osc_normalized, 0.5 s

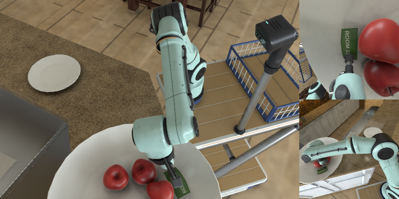R 528 434 73, -27 17 -95, 91 36 -20, 40. Camera 680 713 817, -17 -59 -79, -96 28 0

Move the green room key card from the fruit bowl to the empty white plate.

[-0.002, -0.002, -0.118, 0.000, 0.000, 0.000, -1.00]
